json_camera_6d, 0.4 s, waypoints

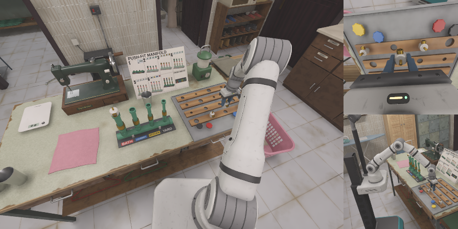R 338 -71 938, 0 62 79, -93 28 -22, 32. Camera 805, 0 -62 -78
{"arm": {"position": [0.338, -0.071, 0.938], "rotation": [0.355, 0.734, -0.579, -0.935, 0.278, -0.221], "gripper": 0.032}}

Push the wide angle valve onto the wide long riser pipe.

{"arm": {"position": [0.215, -0.093, 0.854], "rotation": [0.355, 0.733, -0.580, -0.935, 0.276, -0.224], "gripper": 0.022}}
